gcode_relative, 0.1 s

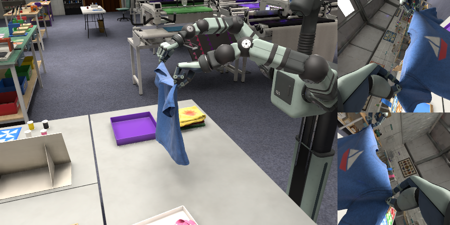R 681 -159 522, 50 0 -87, 71 57 41, 0, tips 13 32 103, 14 44 104, 6 38 53, -8 36 47. L 682 157 523, 50 0 -86, -71 58 -41, 0, tips 14 -32 103, 14 -45 104, 6 -37 53, -8 -36 47. Base. Camera 917 1120 893, -18 -88 -44, -98 22 -3

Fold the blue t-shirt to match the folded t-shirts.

T1 G91 G1 X-0.3 Y-0.1 Z0.1
T2 G91 G1 X-0.3 Y-0.1 Z0.2
M100 (base) 2.9 23.3 -2.7
